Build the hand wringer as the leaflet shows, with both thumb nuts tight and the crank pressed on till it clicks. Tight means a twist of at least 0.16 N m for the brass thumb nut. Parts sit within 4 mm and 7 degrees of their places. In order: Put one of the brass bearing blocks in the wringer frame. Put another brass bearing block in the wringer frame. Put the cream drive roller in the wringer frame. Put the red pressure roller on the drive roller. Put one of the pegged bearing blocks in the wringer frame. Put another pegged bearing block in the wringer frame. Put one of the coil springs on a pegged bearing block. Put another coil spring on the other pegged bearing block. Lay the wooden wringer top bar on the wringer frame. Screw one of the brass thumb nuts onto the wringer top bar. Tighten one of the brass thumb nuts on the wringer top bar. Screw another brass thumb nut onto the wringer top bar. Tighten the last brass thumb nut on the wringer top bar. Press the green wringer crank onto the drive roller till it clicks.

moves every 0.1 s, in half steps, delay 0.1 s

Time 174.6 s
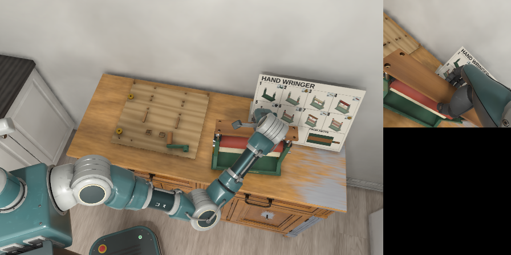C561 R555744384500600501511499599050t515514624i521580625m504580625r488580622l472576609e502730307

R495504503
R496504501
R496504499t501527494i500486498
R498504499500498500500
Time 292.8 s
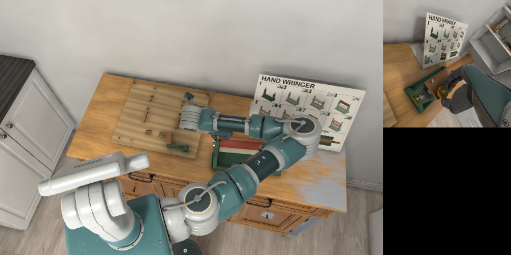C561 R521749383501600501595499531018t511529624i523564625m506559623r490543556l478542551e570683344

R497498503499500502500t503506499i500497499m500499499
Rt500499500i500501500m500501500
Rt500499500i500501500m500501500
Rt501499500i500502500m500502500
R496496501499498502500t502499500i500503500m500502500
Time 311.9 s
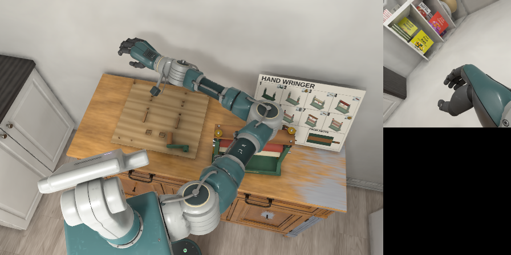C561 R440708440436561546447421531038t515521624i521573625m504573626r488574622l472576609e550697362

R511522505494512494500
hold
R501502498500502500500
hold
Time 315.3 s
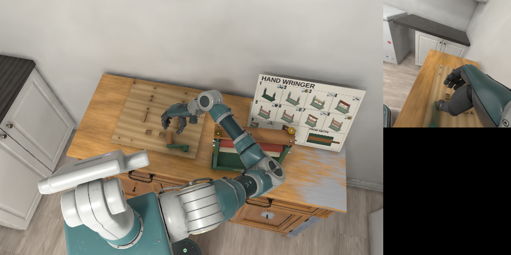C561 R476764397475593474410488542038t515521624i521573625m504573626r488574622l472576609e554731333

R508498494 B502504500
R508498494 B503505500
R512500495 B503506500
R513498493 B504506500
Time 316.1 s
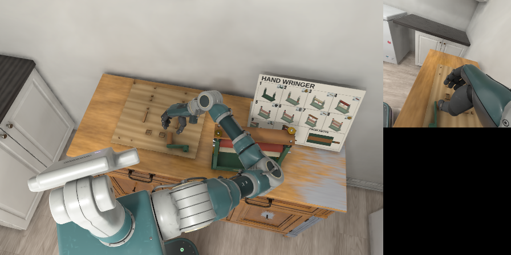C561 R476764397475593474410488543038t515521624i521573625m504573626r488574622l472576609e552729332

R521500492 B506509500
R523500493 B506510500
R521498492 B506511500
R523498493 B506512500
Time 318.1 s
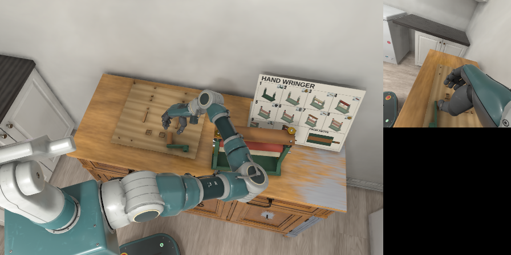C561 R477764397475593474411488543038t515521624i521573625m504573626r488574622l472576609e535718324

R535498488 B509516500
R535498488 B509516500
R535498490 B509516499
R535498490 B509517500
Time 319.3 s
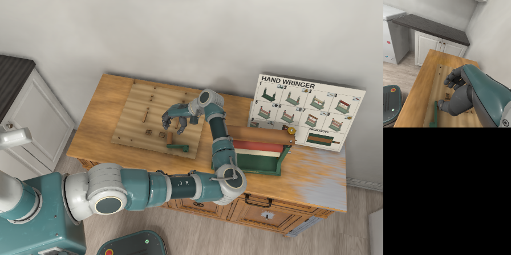C561 R477764397475593474411488543038t515521624i521573625m504573626r488574622l472576609e518714321

R528500490498498499500 B508513500
R528498492 B507513500
R526498491 B507512499
R524498491 B507512499
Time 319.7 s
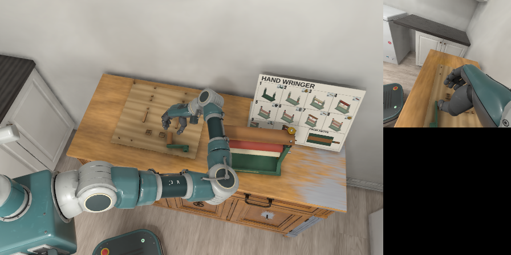C561 R477764397475593473410488543038t515521624i521573625m504573626r488574622l472576609e513714321

R522498490 B507511500
R523498493 B506511500
R521498494 B505510500
R519498493 B505509500
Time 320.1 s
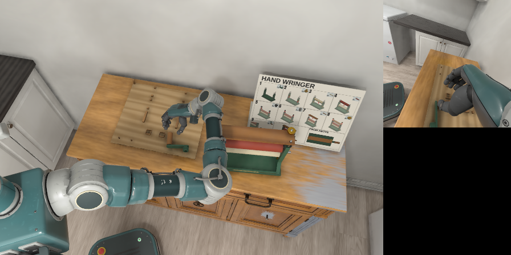C561 R477764397475593473410489543038t515521624i521573625m504573626r488574622l472576609e508713321

R517498493 B505508500
R515500492 B505508500
R513500493e503492499 B504507500
R511498493 B504506500
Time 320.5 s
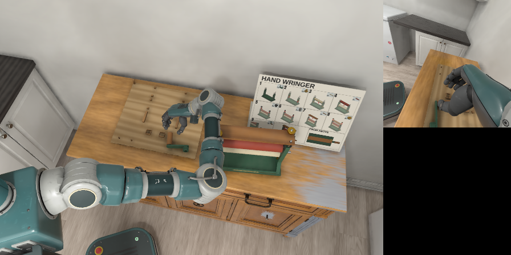C561 R477764396475593473410489543038t515521624i521573625m504573626r488574622l472576609e505713321

R510498495 B503505500
R510500495 B503505499
R508498496 B502505500
R506498495 B502504500
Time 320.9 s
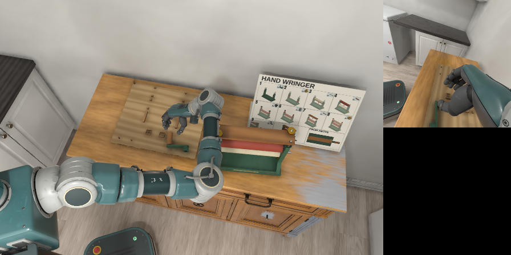C561 R477764396475593473410489543038t515521624i521573625m504573626r488574622l472576609e503712322

R503498497
B501501500
hold
hold
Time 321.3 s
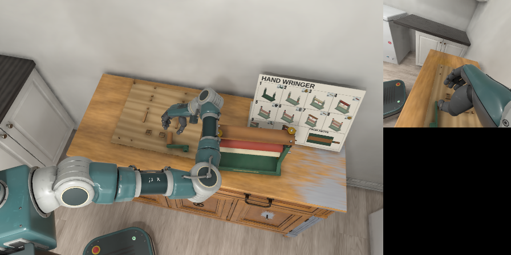C561 R477764397475593473410489543038t515521624i521573625m504573626r488574622l472576609e502712322

R499498497
hold
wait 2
R492524506504492501500r500499500l500499500
R487552515505482504500
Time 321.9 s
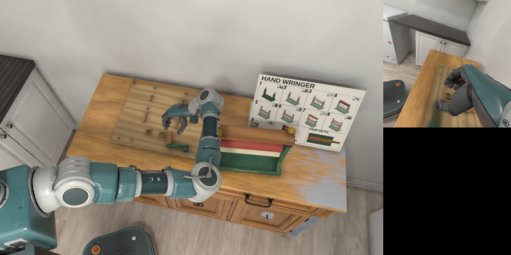C561 R477764397476593474410489543038t515521624i521573625m504573626r488574622l472576609e502712323

R484578526509472505500
R485588535509468505500
R485592541511464505500
R485586541509464505500
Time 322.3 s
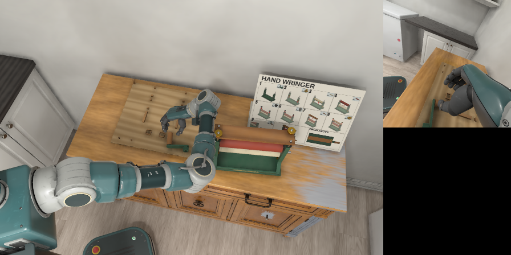C561 R475780403477594474404484524038t515520624i521573625m504573626r488573622l472575609e493721338

R487572529508470502500
R488554513504478499500
R494530500504488499500
hold
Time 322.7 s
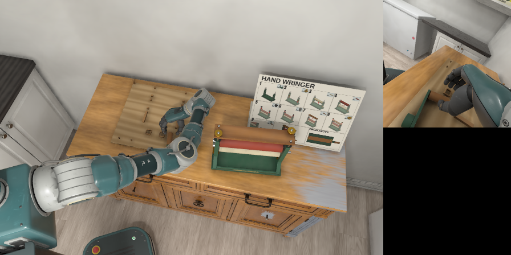C561 R472794408481594473402481504038t515520624i521573625m504573626r488573622l472575609e483726351

hold
hold
hold
R494512494
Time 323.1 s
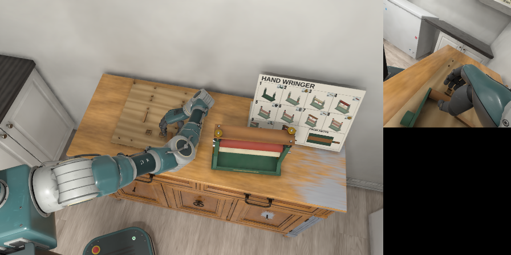C561 R472795408481595474402481504038t515520624i521573625m504573626r488573622l472575609e483726351

R491528489499500497500
R489544482
R489546482
R490540484
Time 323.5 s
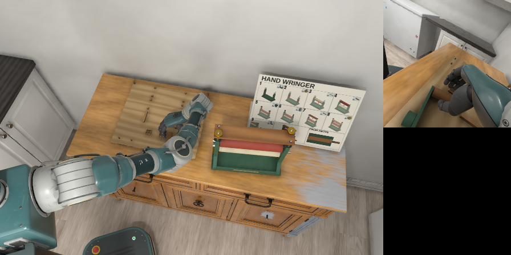C561 R471803406482595473402482504038t515520624i521573625m504573626r488573622l472575609e480729351

R491528489
R494514492
hold
hold
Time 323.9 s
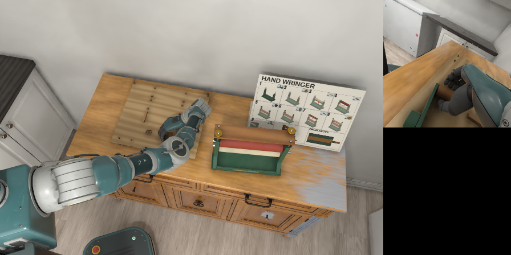C561 R470806405482595474402482504038t515521624i521573625m504573626r488572621l472575609e478730352

Rt500503500i500498500m500496500r500499501l500497500
Rt500505500i500496500m500494500r500496501l500495500
Ri500496500l500495500
R497500495500500500500t500505500i500496500m500494499r500495500l500495500
Rt500504500i500496500m500494499r500494500l500495500
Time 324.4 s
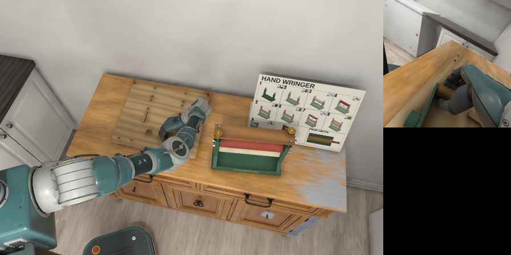C561 R470806405482595474402482504029t515524624i521569625m504568626r488568622l472570609e478730352

R497500495t499504500i500496500m500499500r500494500l500495500
Rt499504500i500496500r500494500l500495500
Rt499500500i500496500r500499499l501495500
Rt499501500i500501500m500499500r500498499
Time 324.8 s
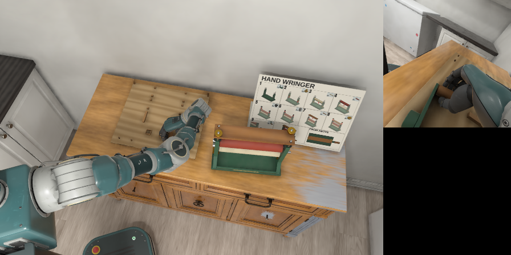C561 R470806405482595474402482504024t516527625i521565625m504566626r488563623l472564609e478730352

Rt501515496i500494498m500495498r500497499l500499500
Rt502529490i499487496m500492497r500496499
Rt504538483i499481493m501490496r500494498
Rt503535484r501494498
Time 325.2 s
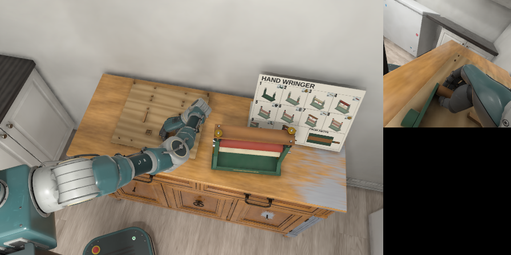C561 R470807405482595474402482504020t516530624i521565625m504564625r487562622l472562609e478730352

Rt502528489i500483494m501491497l500499500
Rt501524491i500485495m500492497r501495498
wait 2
R498498493
hold
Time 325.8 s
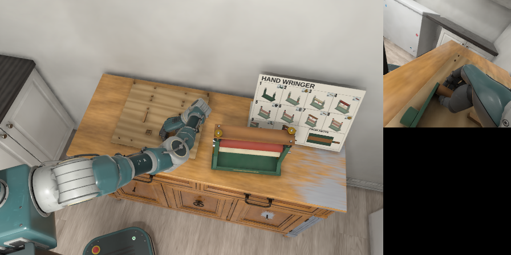C561 R470807405482595474402482504019t517530624i521565625m504564625r488562622l472561609e478730352

hold
hold
R497486497
R497470497
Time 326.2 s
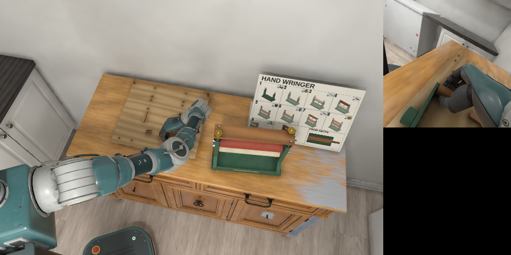C561 R470806405482595474402482504019t517530624i521565625m504563625r488561621l472561609e479730351

R499446497t500526491m500493498r500497499
R499424496
R499402496t500529488i499483494
R497388495t501533486i499482494m501492497r500496499e549456471
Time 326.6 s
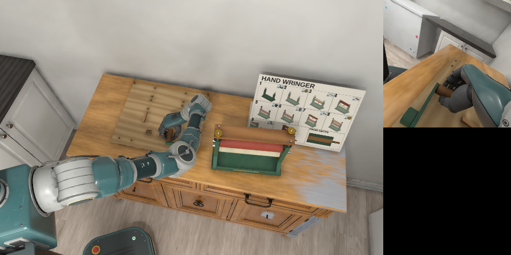C561 R470793405482595474402482504019t516530624i521564625m504563625r488562621l472561609e486727345

R497382497t502536483i499480492m501490496r500495498e546450479
R497382497
R497382497t502535484
R499382497
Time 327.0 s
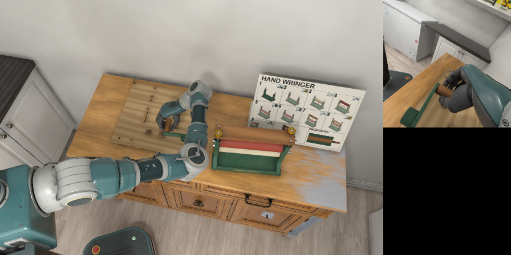C561 R470770405482595474402482504019t516530624i521564625m504563625r487561621l472561609e495717340

R499382497
R499384497
R497386497e520450502
R497394495e522438503
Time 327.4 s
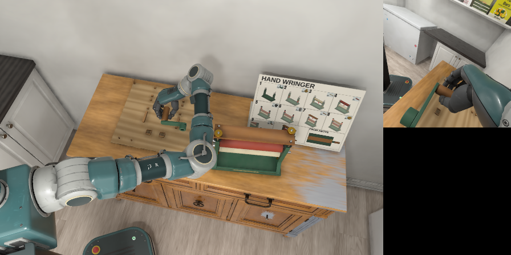C561 R470747405481595474402482504019t516530624i521564625m504563625r487561621l472561609e500707339

R497410495e520436502
R499430496e513450504
R499460496e506476502
Re501492503
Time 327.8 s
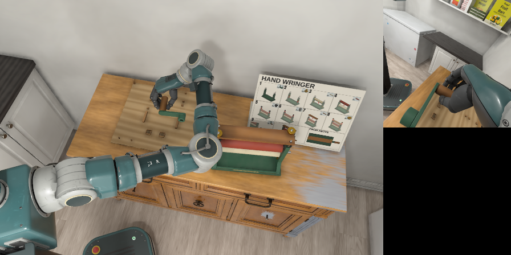C561 R470732405481595474402482504019t516530624i521564625m504563625r487561621l472561609e503697339

R497498495
hold
hold
B499499500
Rt501535484 B497495500
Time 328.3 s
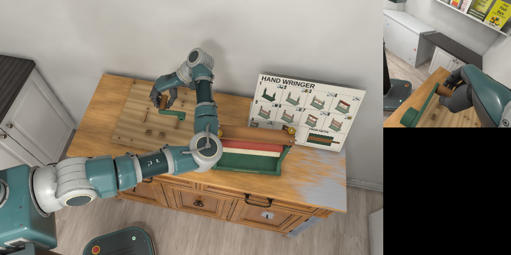C561 R470732405481595474402482504019t516530624i521564625m504563625r487561621l472561609e503697339

B494489500
B491483501
B487477501
B484472501
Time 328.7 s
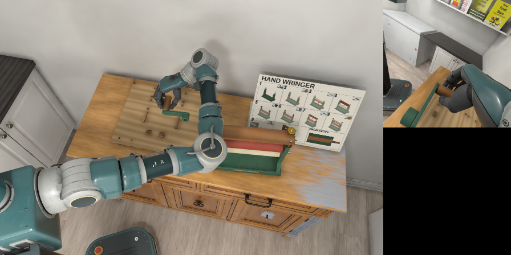C561 R476732403481595474402482504019t516530624i521564625m504563625r487561621l472561609e510697338

B481467500
B479463501
B476460501
B475457502
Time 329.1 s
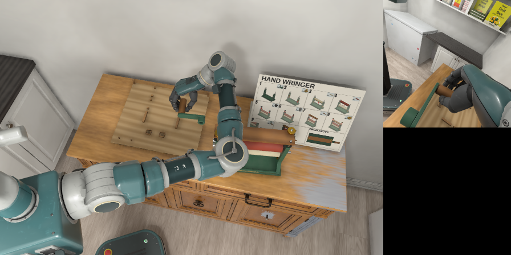C561 R492732400481595474402481503019t516530624i521564625m504563625r487561621l472561609e526697334

B474454501
B473452501
B472452501
B472452502
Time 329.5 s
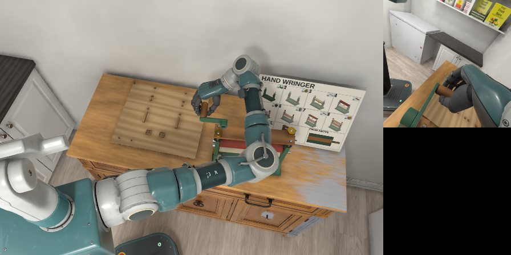C561 R513732395481595474402481503019t516530624i521564625m504563625r487561621l472561609e547697330

B473453502
B474454501
B475457501
Rt500535484r501495499 B477459501
